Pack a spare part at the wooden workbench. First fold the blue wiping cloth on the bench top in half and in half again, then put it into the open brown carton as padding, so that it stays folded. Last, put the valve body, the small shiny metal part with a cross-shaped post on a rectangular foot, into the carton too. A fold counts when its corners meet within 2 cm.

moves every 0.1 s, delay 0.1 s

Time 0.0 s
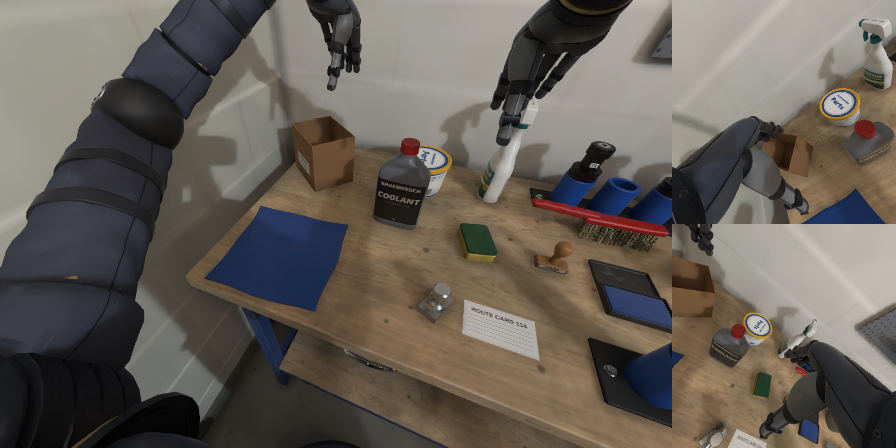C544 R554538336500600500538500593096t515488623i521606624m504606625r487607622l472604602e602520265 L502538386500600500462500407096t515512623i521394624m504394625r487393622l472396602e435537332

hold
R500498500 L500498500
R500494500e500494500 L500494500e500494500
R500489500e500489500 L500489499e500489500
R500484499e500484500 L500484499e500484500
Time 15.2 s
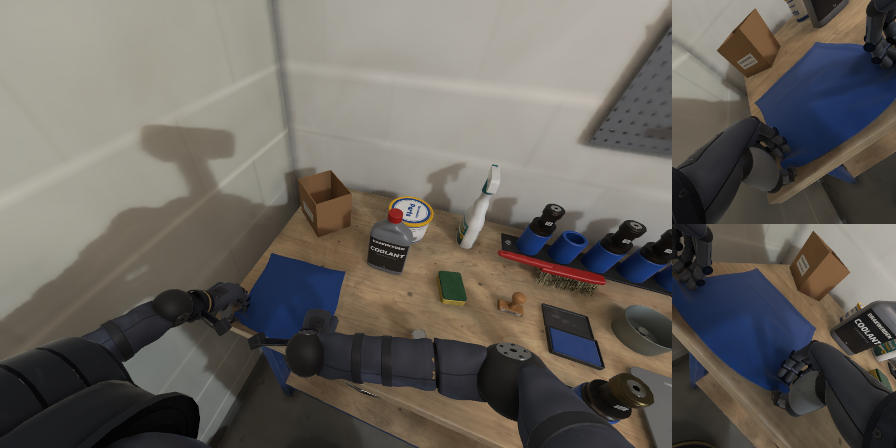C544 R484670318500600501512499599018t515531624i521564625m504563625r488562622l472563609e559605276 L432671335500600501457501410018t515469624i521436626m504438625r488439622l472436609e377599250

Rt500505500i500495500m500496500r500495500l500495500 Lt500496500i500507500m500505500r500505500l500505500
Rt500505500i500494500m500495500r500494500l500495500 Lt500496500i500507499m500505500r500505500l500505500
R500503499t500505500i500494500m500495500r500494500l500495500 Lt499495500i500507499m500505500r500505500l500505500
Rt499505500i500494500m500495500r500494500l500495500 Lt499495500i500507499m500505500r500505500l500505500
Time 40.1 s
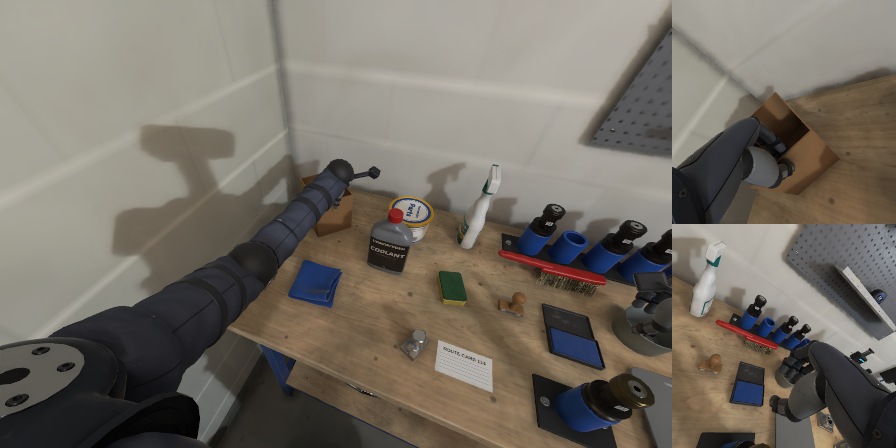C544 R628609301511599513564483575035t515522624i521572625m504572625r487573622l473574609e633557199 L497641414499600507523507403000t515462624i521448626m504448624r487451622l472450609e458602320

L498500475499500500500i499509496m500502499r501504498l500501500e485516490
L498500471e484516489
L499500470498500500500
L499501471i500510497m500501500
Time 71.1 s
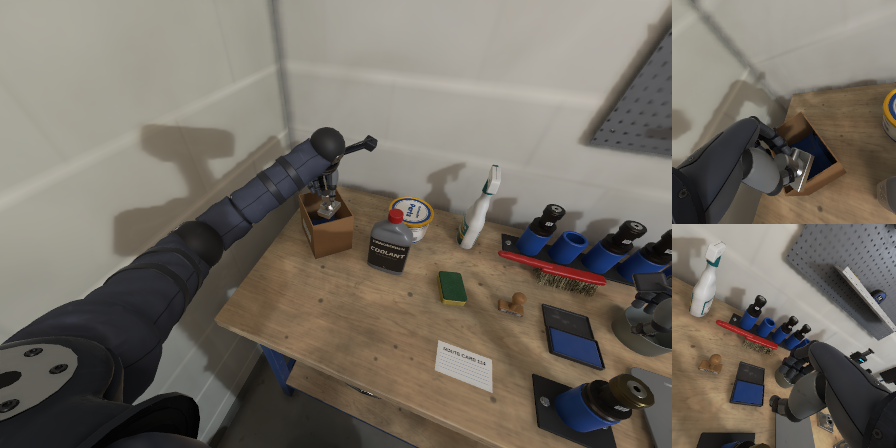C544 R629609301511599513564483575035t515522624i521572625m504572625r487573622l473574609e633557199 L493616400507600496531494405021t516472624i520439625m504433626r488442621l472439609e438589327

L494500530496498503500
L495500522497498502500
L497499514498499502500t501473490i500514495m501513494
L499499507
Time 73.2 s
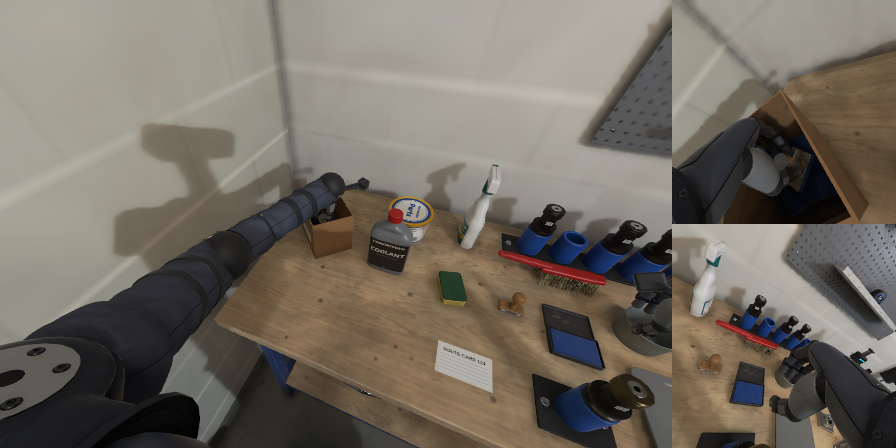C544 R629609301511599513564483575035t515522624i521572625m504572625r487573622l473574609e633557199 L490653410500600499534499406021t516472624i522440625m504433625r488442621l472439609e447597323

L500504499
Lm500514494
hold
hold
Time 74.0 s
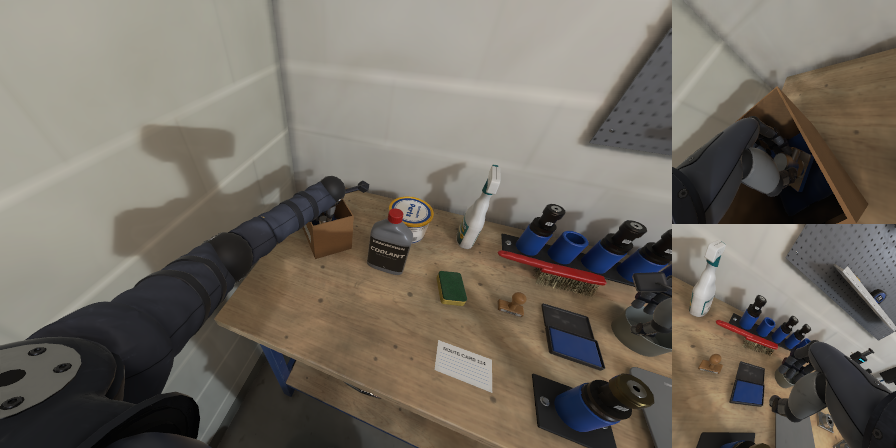C544 R629609301511599513564483575035t515522624i521572625m504572625r487573622l473574609e633557199 L490654410500600499534499406024t516474624i522438625m504432625r488442621l472439609e447597324

Lt500503500i500497500m500497500r500496500l500495500
Lt500507500i500490500m500493500r500489500l500488500
Lt500510500i500484500m500490500r500483500l500485500
Lt500508500i499485500
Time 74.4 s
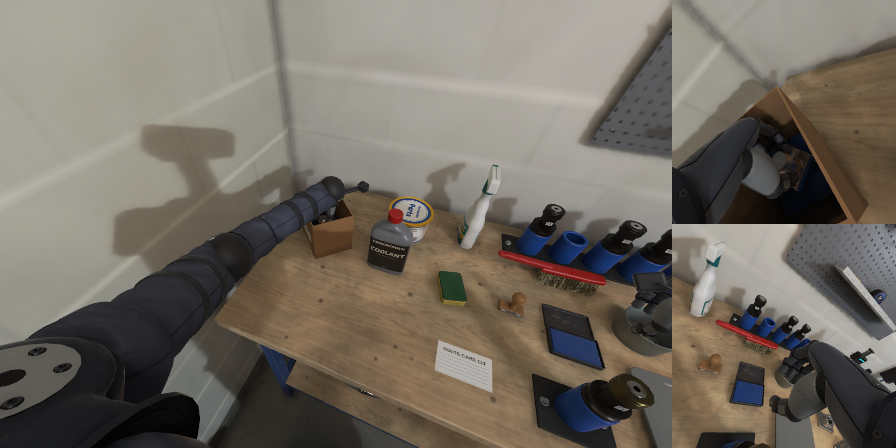C544 R629609301511599513564483575035t515522624i521572625m504572625r487573622l473574609e633557199 L490654410500600499534499406039t516480624i522428625m504424625r488431621l472428609e447597323

Li499493500r500491500l500492500
Lt500501500i499500500
Lm500501500
L500499500
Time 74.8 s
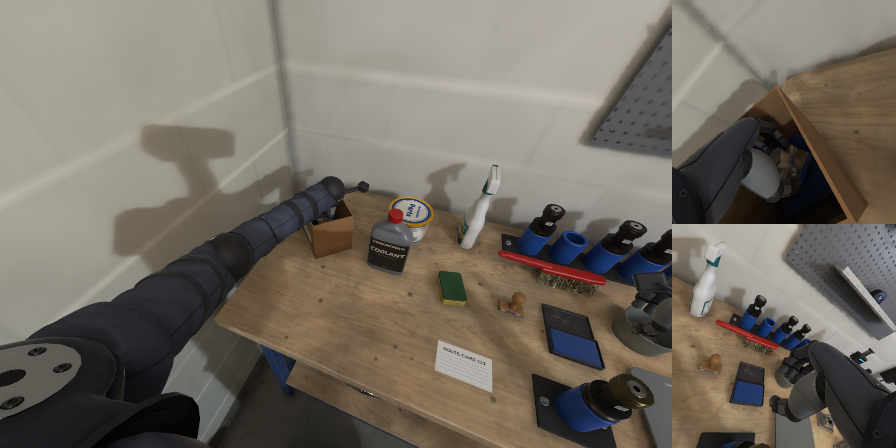C544 R629609301511599513564483575035t515522624i521572625m504572625r487573622l473574609e633557199 L490654410500600499534499406049t515485624i521422625m504420625r488422621l472420609e447597323

L500498500
L500497500
L500492500
L500483500
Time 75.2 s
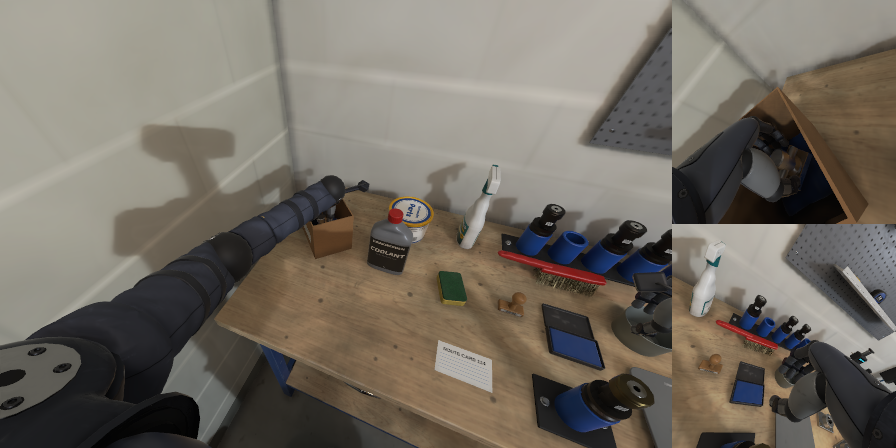C544 R629609301511599513564483575035t515522624i521572625m504572625r487573622l473574609e633557199 L490652410500600499534499406048t515484624i521423625m504421625r488422621l472420609e447597324

L500472500
L500463500m500501500
L500459496
L503459490501502500500m500501500
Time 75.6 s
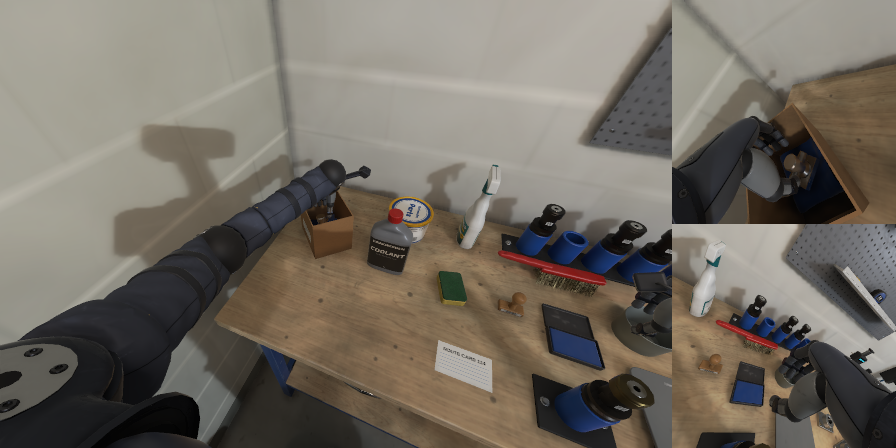C544 R629609301511599513564483575035t515522624i521572625m504572625r487573622l473574609e633557199 L490637409500600500534500406048t515484624i521423625m504421625r488422621l472420609e444593325

L506467481502505501500
L510484470502509501500e478504496
L511497466503511501500
L510502468503511501500
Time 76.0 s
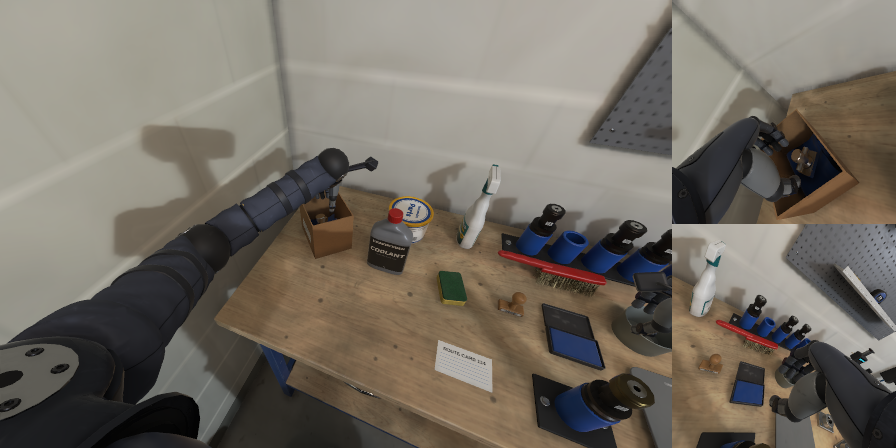C544 R628609301511599513564483575035t515522624i521572625m504572625r487573622l473574609e633557199 L494628398499600504522504403047t515484624i521423625m504422625r488422621l472420609e435595324

L508503474502509501500
L506503481501506500500
L504502489500503500500
L502501495
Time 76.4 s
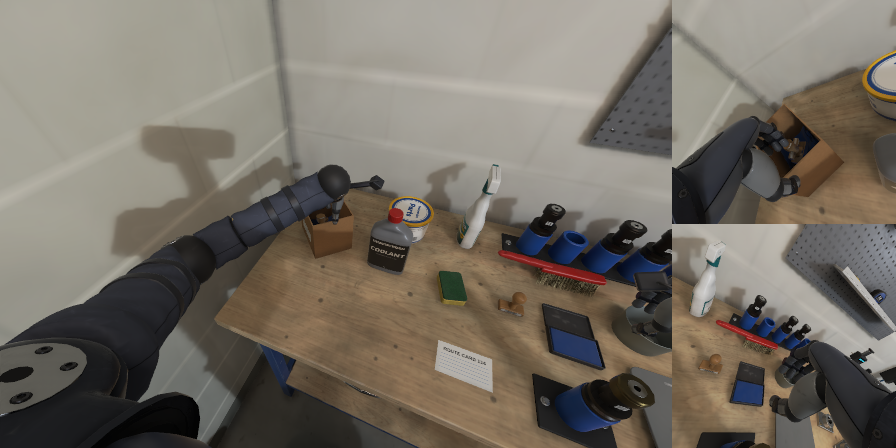C544 R629609301511599513564483575035t515522624i521572625m504572625r487573622l473574609e633557199 L496629390499600507513507401047t515484624i521423625m504422625r488422621l472420609e431597322

L501501498
hold
hold
hold
L500508501500501500500t500496500i500504500m500504500r500504500l500503500
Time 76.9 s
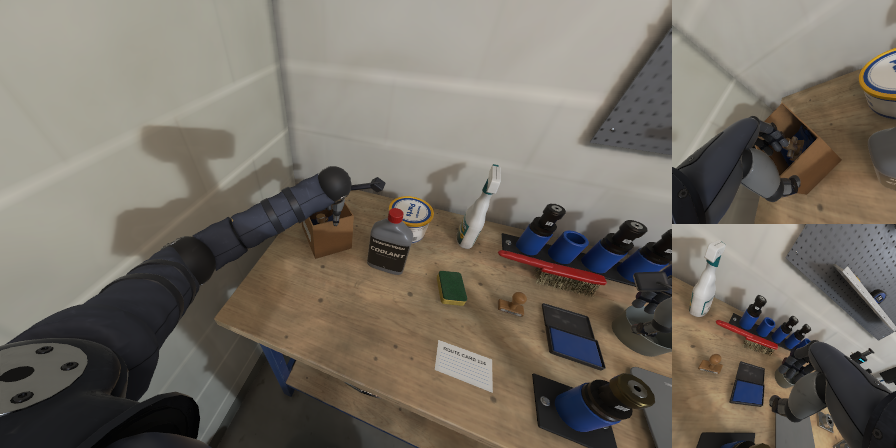C544 R629609301511599513564483575035t515522624i521572625m504572625r487573622l473574609e633557199 L497629389499600507513507401047t515484624i521423625m504422625r488422621l472420609e431598321

L499516501t500495500m500505500l500504500
L499520501i500505500m500505500r500504500l500504500
L499520502t499496500i500504500m500505500r500504500l500504500
L499517502t499497500i500504500m500505500r500504500l500504500
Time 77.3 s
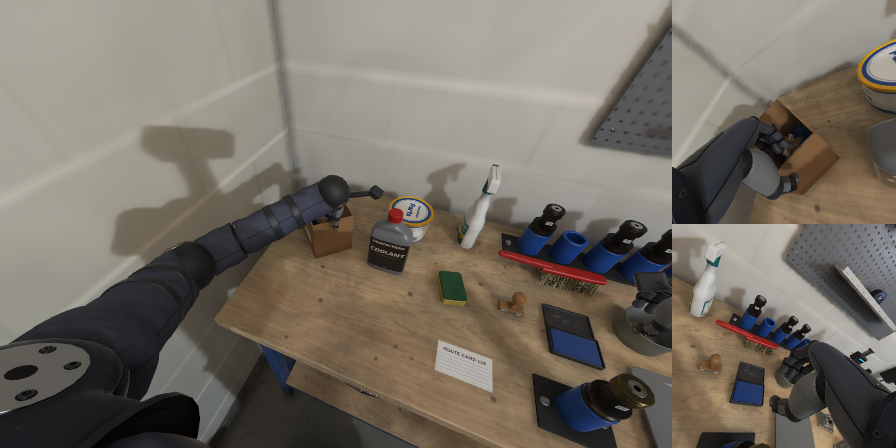C544 R629609301511599513564483575035t515522624i521572625m504572625r487573622l473574609e633557199 L496636390499600506512507401038t516480624i521427625m504427625r488426621l472424609e431600320

L499513501501500500500t500497500i500504500m500505500r500504500l500505500
L500506500t500497500i500504500m500505500r500504500l500505500
Lt500496500i500504500m500505500r500504500l501505500
L500500500i500504500m500505500r500504500l501505500
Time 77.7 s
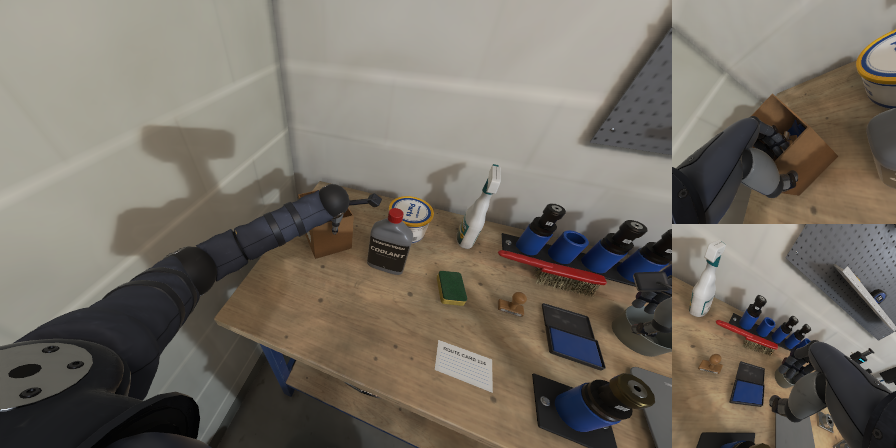C544 R629609301511599513564483575035t515522624i521572625m504572625r487573622l473574609e633557199 L496641390499600507512507401028t515476624i521433625m504434625r488432621l472430609e431602319

Lt500496500i500504500m500505500r500504500l500505500
Lt500496500i500504500m500505500r500504500l500505500
Lt500496500i500504500m500505500r500504500l500505500
Lt500496500i500505500m500505500r500504500l500506500
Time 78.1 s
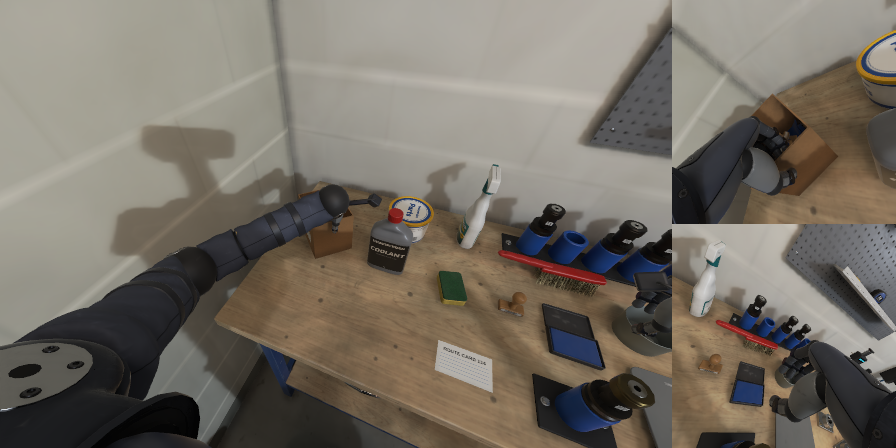C544 R629609301511599513564483575035t515522624i521572625m504572625r487573622l473574609e633557199 L496641390499600507512507401019t515472624i521437625m504439625r488436621l472436609e431602319

Lt500496500i500505500m500505500r500504500l500506500
Lt500496500i500505500m500505500r500504500l500506500
Lt500496500i500505500m500505500r500504500l500506500
Lt500496500i500505500m500505500r500504500l500505500
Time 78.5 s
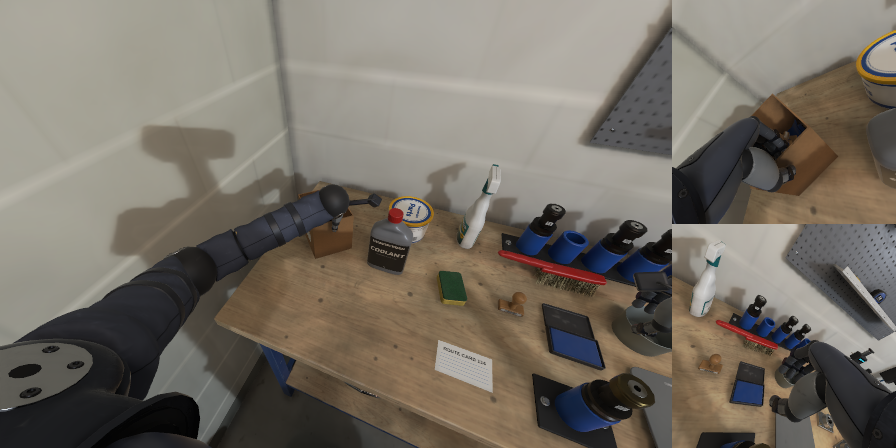C544 R629609301511599513564483575035t515522624i521572625m504572625r487573622l473574609e633557199 L496641390499600507512507401008t515467624i521443625m504446626r488442621l472444610e431602319

Lt500496500i500505500r500504500
Lt500496500i500500499r500504500
L500500501t500496500i500499499r500504500
L501500509500499500500t500495500r500504500
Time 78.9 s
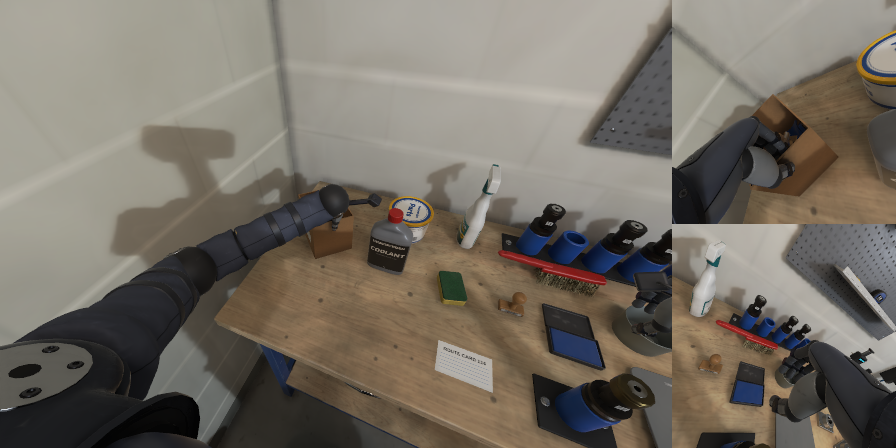C544 R629609301511599513564483575035t515522624i521572625m504572625r487573622l473574609e633557199 L496641390499600507512507401002t515463624i521445625m504449626r488446621l472447610e431602319

L501499519500498500500t500494498i500504499m500502499r500507500l500504500
L501500527500497500500t501485494i500510497m500505497
L501500531500496500500t501484493i499511497
L502499531500495500500t502481492i499511496m501506497e522487510
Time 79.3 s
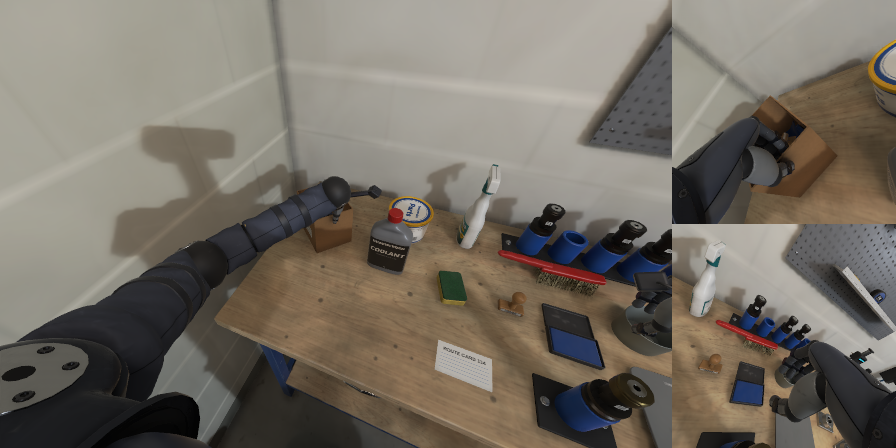C544 R629609301511599513564483575035t515522624i521572625m504572625r487573622l473574609e633557199 L497641399499600507515507401000t516461624i521446625m504450625r488452621l472450610e436600321

L502499530500496499500t502480492i499511496
L501499527500496500500i500512496
L501500522501497500500t501479491i499513495m500506497
L501500517501498500500
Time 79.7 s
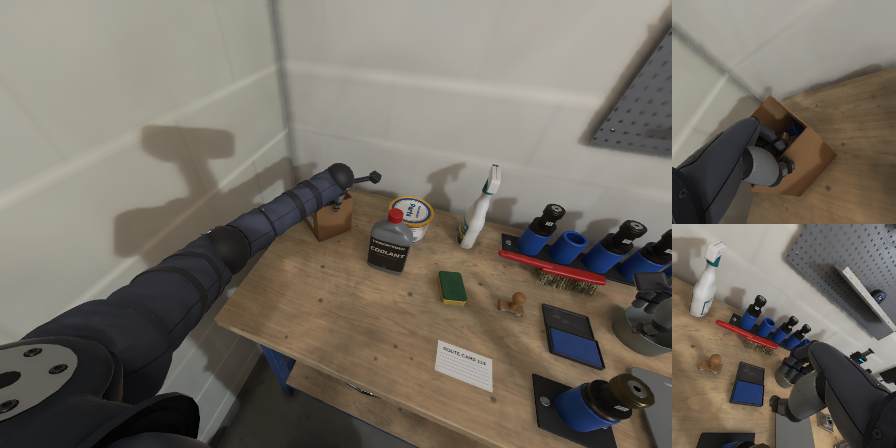C544 R628609301511599513564483575035t515522624i521572625m504572625r487573622l473574609e633557199 L498641413499600506522506403000t516461624i522447626m505450625r488453621l472451610e448593326

L500500512
L500500507500499500500
hold
hold
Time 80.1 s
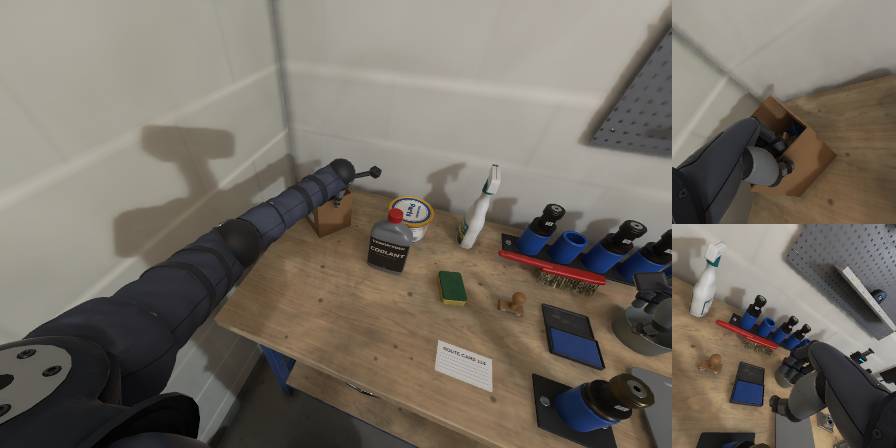C544 R628609301511599513564483575035t515522624i521572625m504572625r487573622l473574609e633557199 L498641416499600506524506403000t516461624i520447625m504450625r488453621l472451610e452591326

hold
L499499500t501489496i500506497m500503498
Lt500501500i500501500m500501500
L500497500t500502500i500498500m500498500r500498500l500498500
L500495500t500502500i500497500m500497500r500497500l500497500
L500487500t500503500i500496500m500496500r500495500l500495500
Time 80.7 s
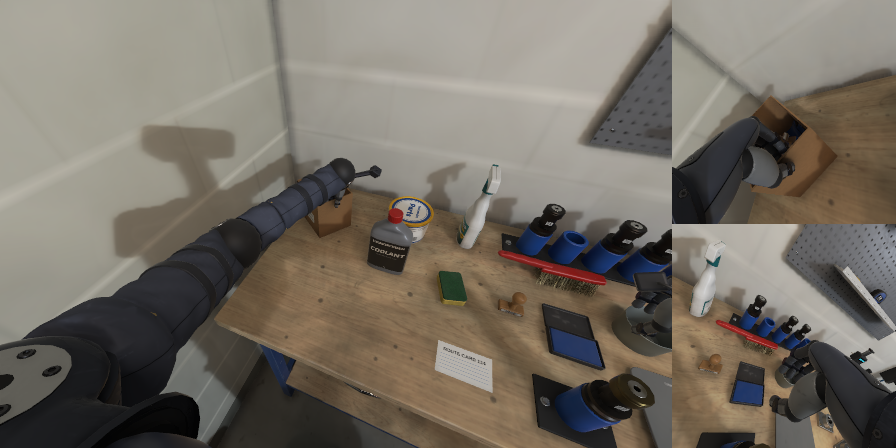C544 R629609301511599513564483575035t515522624i521572625m504572625r487573622l473574609e633557199 L498640416499600506523506403002t516464624i520445625m504449625r488452621l472449609e452591326

L499479499t500507500i500492500m500489500r500488500l500488501
L498473494t500515500i500486500m500480501r500476502l500482500
L496472487t500519500i500485500m500478500r500475501l499479500
L492476475500500500500t499514500i501485500m500485500r500483500l500483499
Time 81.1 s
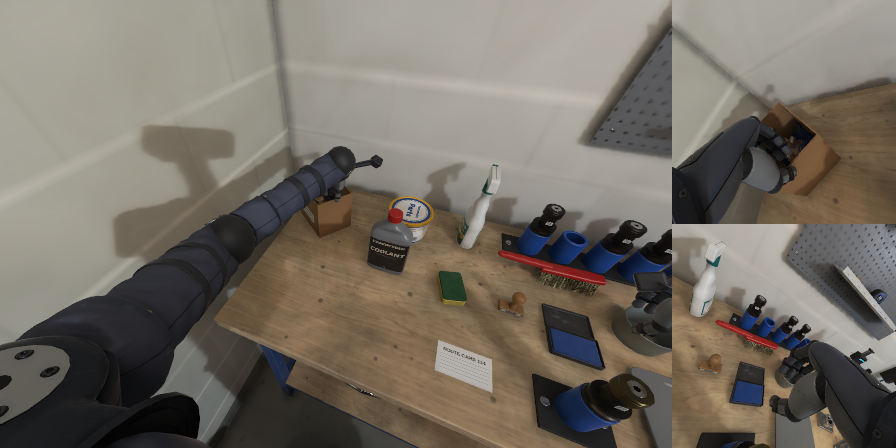C544 R628609301511599513564483575035t515522624i521572625m504572625r487573622l473574609e633557199 L497629414499600507523507403030t516477624i520432625m504431626r488430623l472432610e447590327

L489482464m500492500r500491499l501489499e465508494
L487486459l501494499e465507493
L487488459t500501500
L489489462
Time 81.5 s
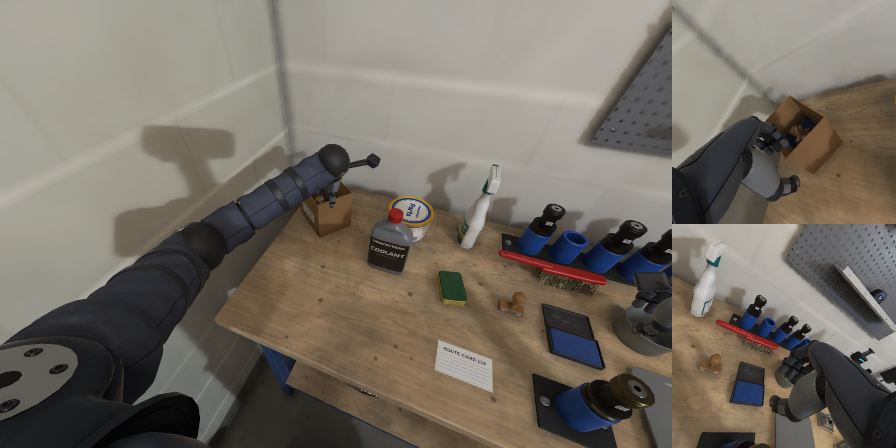C544 R629609301511599513564483575035t515522624i521572625m504572625r487573622l473574609e633557199 L492622397499600508523508403046t515484624i521423625m504423626r488422622l473420609e433593324

L490490466
L491491471
L493493476
L495496483
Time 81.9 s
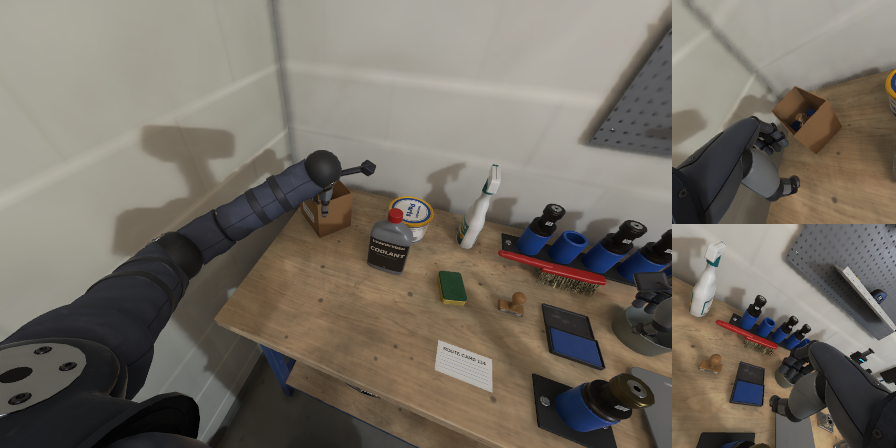C544 R629609301511599513564483575035t515522624i521572625m504572625r487573622l473574609e633557199 L488618385499600507523508403047t515484624i521423625m504423626r488421622l472420609e426595322

L496497488
L498498493
L499499497
hold
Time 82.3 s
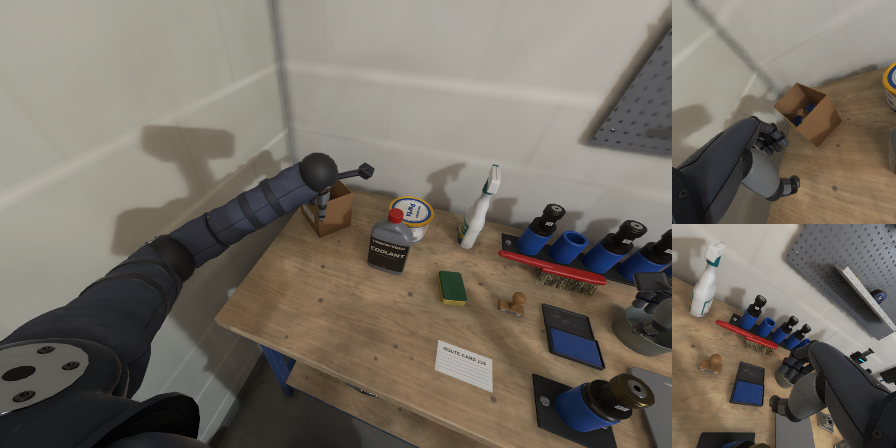C544 R629609301511599513564483575035t515522624i521572625m504572625r487573622l473574609e633557199 L486617380499600507523507403047t515484624i521423625m504423626r488421622l472420609e423595320

hold
hold
hold
hold
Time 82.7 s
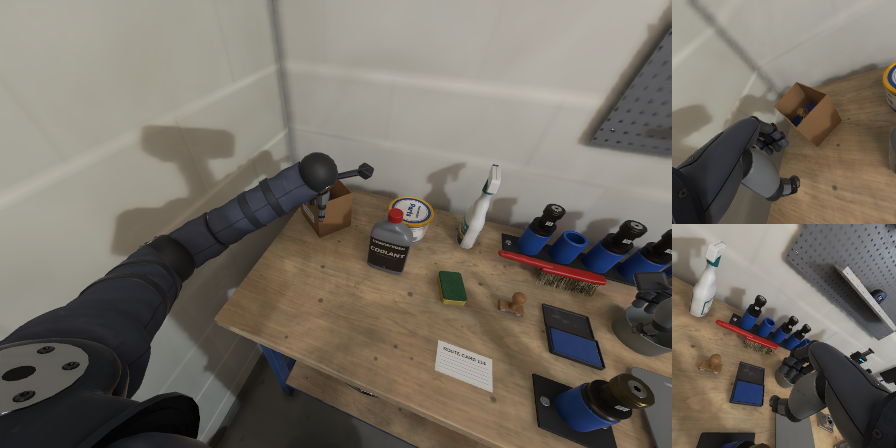C544 R629609301511599513564483575035t515522624i521572625m504572625r487573622l473574609e633557199 L486617380499600507523507403047t515484624i521423625m504423626r488421622l472420609e423595320

hold
hold
hold
hold
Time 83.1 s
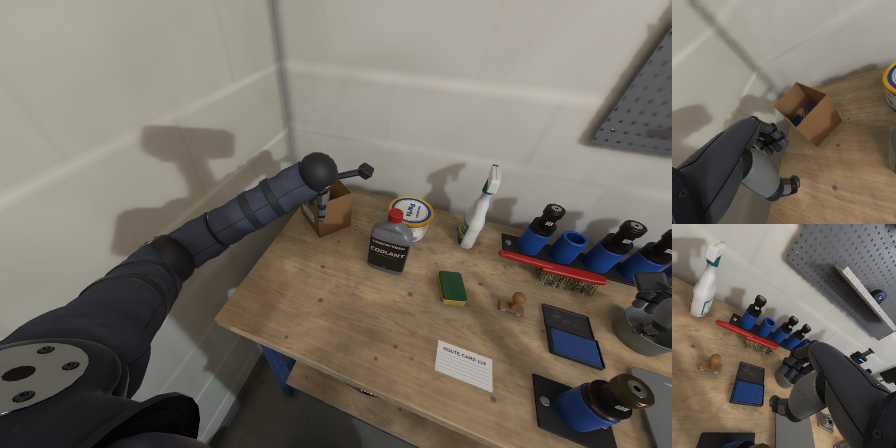C544 R629609301511599513564483575035t515522624i521572625m504572625r487573622l473574609e633557199 L486617380499600506523507403047t515484624i521423625m504423626r488421622l472420609e423595320

done
